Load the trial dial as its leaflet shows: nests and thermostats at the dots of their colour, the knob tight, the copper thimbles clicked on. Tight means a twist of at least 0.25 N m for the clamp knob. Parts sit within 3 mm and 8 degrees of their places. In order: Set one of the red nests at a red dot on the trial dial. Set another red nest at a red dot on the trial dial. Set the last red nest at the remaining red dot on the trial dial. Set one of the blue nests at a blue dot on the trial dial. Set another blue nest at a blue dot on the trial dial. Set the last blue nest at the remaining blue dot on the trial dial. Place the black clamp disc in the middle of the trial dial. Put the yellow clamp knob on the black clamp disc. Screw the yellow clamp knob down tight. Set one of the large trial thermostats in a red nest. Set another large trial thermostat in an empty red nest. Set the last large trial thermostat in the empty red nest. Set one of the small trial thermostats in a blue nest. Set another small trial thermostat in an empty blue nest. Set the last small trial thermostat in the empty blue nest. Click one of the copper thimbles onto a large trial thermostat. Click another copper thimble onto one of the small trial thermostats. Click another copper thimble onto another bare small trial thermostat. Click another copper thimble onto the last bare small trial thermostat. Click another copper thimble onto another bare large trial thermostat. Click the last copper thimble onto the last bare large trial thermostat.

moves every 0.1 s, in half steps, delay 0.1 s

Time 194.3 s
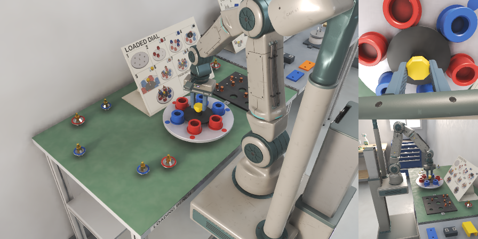C541 R521702502500600500409500541034e553585444

R497500501500590500500
R497500501500616500500
R497500501501622498500
R497500501501622498500
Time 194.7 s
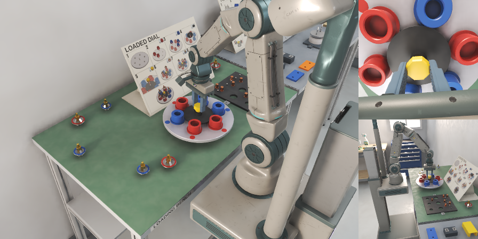C541 R521702502500600500458500591034e552585443

R497500501501622498500e487500494
R497500501501622498500
R497500501501620498500
R497500503501622498500
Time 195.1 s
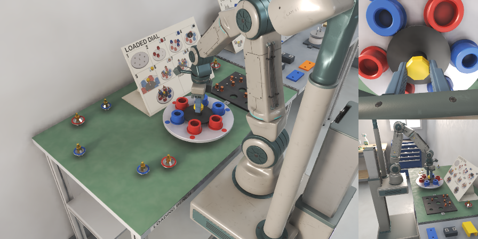C541 R521702501499600500540500592034e551585442

R497500503501622498500
R498500504501622498500
R498500504501622498500
R498500504501622498500
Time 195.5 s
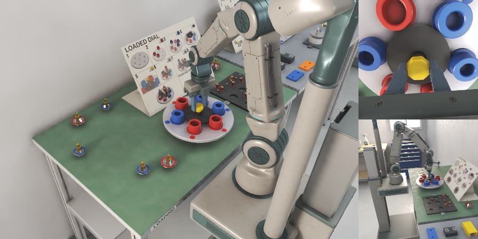C541 R521702501499600500595501531034e550585442

R498500504501622498500
R498500504499622497500
R498500504499620497500
R498500504499620497500e479502493
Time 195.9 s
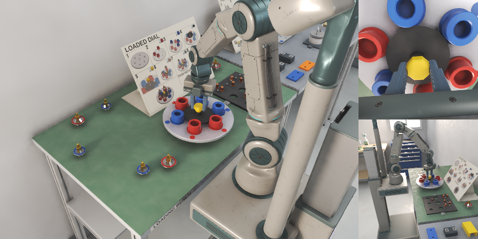C541 R521702501499600500586501449034e548585441

R498500504499622497500
R499500502499622497500
R501500503499622497500
R501500503499622497500
